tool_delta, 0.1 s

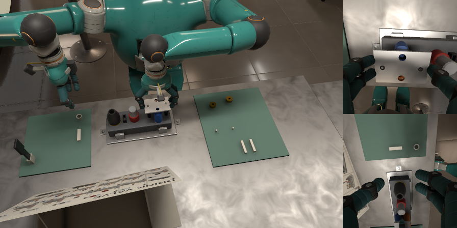R -292 615 493, 1 100 0, -14 0 99, 48, tips 0 -33 146, 12 32 146, -12 32 147. L -41 698 527, 0 100 0, -99 0 -16, 79, tips 0 51 146, 12 -45 147, -12 -45 147. Base. Camera 821, 1 82 57, 100 -1 0

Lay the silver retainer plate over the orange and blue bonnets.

R500500500500500500501t500500500i500499500m500500500 L500500502500500500485t500487500i500510500m500510500 B500500500
